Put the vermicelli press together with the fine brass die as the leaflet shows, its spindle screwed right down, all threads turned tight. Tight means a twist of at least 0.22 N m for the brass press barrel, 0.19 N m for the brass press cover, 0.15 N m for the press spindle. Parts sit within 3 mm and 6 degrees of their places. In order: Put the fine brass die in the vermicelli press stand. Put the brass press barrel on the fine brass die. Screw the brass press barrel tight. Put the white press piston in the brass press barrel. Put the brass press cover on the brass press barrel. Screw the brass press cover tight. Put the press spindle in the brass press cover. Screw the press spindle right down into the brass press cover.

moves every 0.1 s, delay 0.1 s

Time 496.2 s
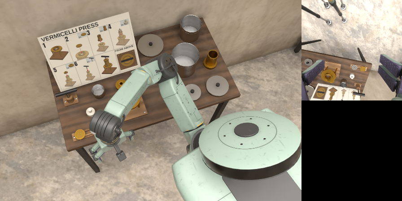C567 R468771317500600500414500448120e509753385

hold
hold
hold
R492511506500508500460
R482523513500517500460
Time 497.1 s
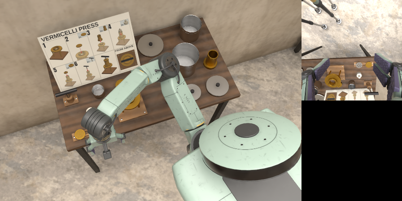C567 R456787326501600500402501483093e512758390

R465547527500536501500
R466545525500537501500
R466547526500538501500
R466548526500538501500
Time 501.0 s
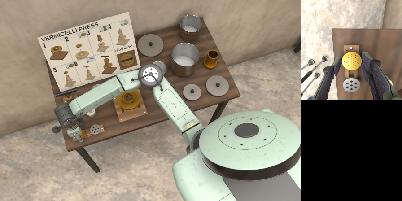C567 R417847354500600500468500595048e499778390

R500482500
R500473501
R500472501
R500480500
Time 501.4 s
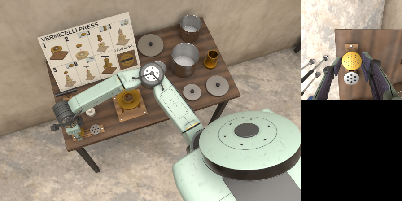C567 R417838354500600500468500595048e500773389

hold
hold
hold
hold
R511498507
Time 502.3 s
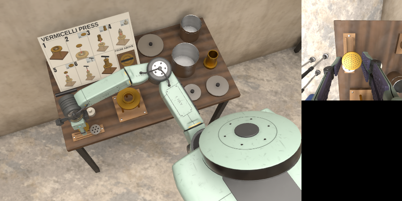C567 R428833360499600500468499595048e515769396

R546477530
R546475530
R546475530
R547479530
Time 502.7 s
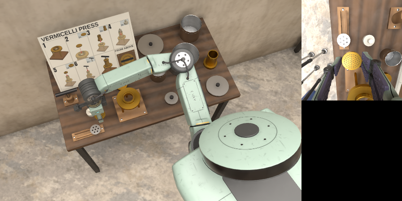C567 R447823373499600500468499595048e536764402

R548486531e551500505
R547495530e550506504
R544502529
R534507523
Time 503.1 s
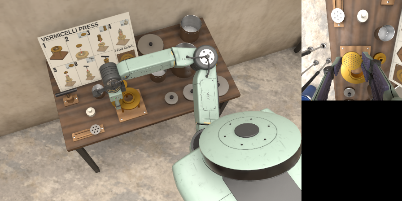C567 R466819386499600500468499595048e558765403

R521509514
R510507507
hold
hold
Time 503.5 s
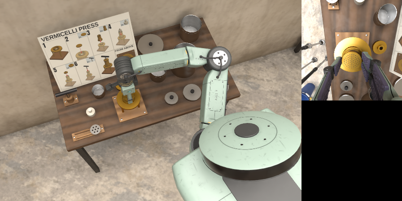C567 R474822391500600500468500595048e564767403

hold
R498503500
R496507500
R497508500
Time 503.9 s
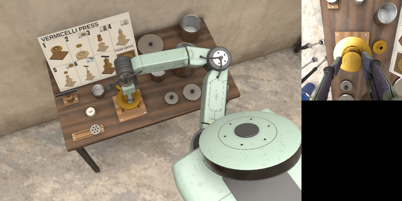C567 R474822391500600500468500595048e563768404

R499507500
hold
hold
hold
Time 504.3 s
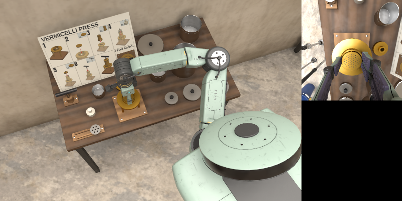C567 R473825391500600500468500595048e563769404

R500500500500500500515
R500500500500500500509
hold
hold
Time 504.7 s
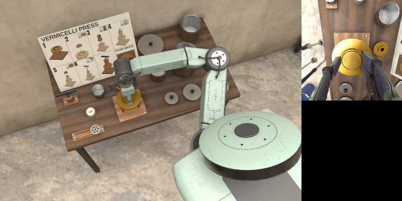C567 R473825391500600500468500595058e563769404

hold
hold
R504486502500499500510
R510473506500497500500
R527470515500495500500
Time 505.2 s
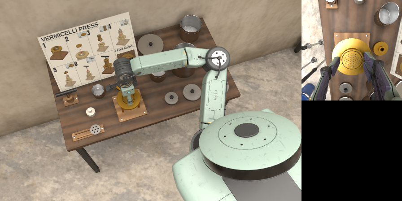C567 R474821392500600500467500594059e565767403

R543477524499494500500
R552483530499494500500
R553487531500494500500
R553490531500493499500
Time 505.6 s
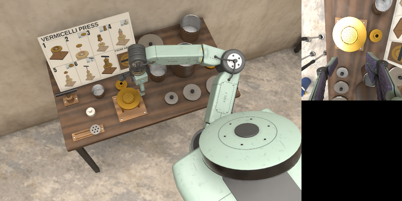C567 R492812402499600500459500591068e584768398

R554493531500493499500e542502480
R554496531500492499500e540497476
R556497531500492499500e538501476
R556498530500492499500e534497474
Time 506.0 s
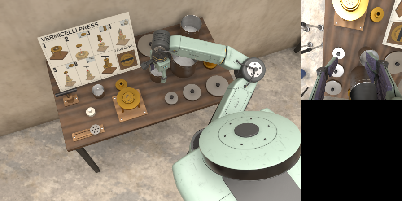C567 R514809415499600500449500586068e601769390

R555500530500492500500e531497474
R555503531501492499500e527503478
R555506532501492499500e523504480
R555507533500492499500e519498480
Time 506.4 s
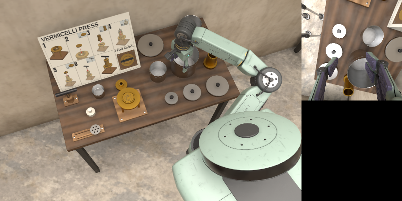C567 R537809428500600500440500580068e613770380

R555507532500493499500e515501484
R553508531501493500500e513509489
R553512530501493500500
R551516529501494499500
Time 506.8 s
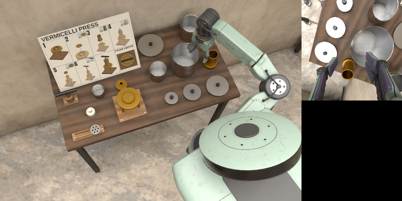C567 R560813441499600500431500573068e619773374

R545522526500494499500
R532524518500495499500
R517523510501496499500
R505513504
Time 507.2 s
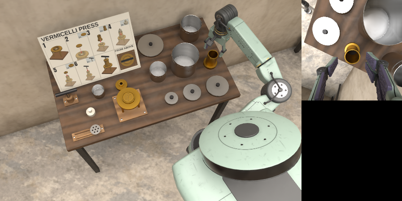C567 R577821450500600499426500567068e621779374

hold
hold
R499500500500500500500
R499501500
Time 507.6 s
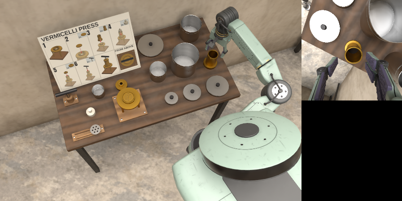C567 R577824451500600500425500566068e621779374

R497505500
R494511500
R495519500
R499524500
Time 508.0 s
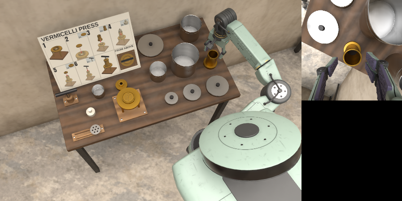C567 R576828451500600500425500566068e621781374

R501525500
R500521501500500500473
R500513501
hold
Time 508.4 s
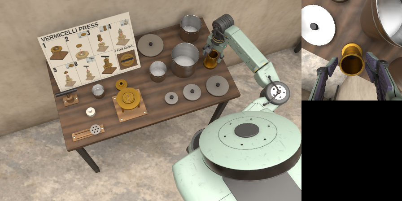C567 R576837451500600500425501566063e622786374

hold
hold
hold
hold
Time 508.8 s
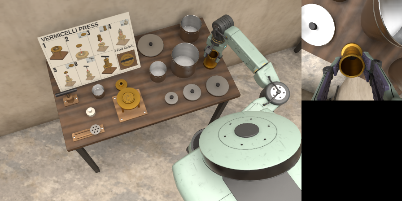C567 R576837451500600500425500566051e622786374

hold
R500490499
R500479499
R500469500
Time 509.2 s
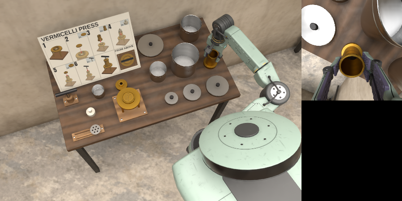C567 R576833451500600500425500566051e622784374

R500467501
R500476501
R500490500
hold
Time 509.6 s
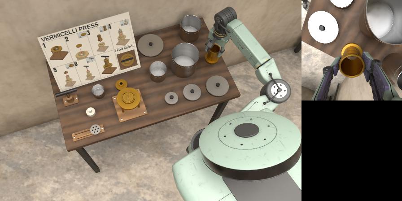C567 R576824451500600500425500566050e621779375

hold
R499485499500493500500e498490499
R497469497500486500500e495474496
R490452494501482500500e491467498
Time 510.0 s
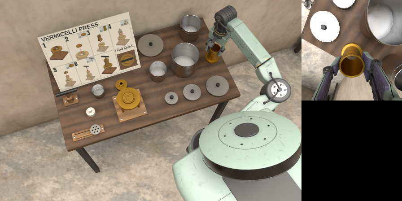C567 R575818451500600500419500558050e620775374

R483446491500480500500e489471500
R475445487500476500500e487475503
R468450481500474500500e487478503
R459459475500472500500e487483504
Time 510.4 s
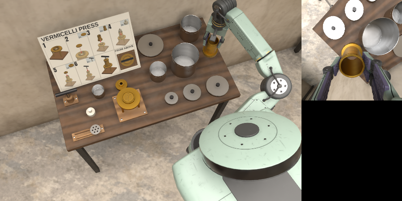C567 R566797445500600500404500529050e615764375

R452467471499471500500e486487507
R449478470499470500500e485491510
R447485470500469500500e484494512
R447492469500468500500e483498515
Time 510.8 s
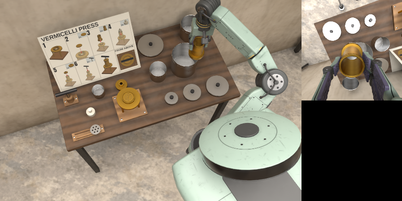C567 R545787433500600501401500486050e609759378

R447497468499467500500e481501518
R447503469499467501500e479503520
R445507469499468501500
R446510470500469500500
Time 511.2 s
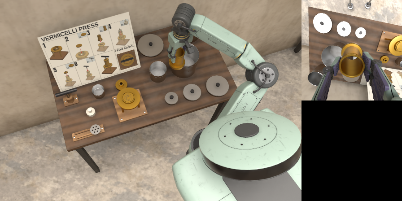C567 R523787420500600500419500442050e600760386

R446512469500468500500
R447514470500469501500e466506522
R446515469499470501500e462505521
R446516471500472501500
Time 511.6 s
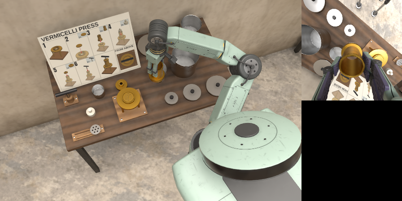C567 R501793406500600500452500412050e585762396

R445518472500474500500
R449520473500476500500
R457521474500478501500
R468519479500481501500
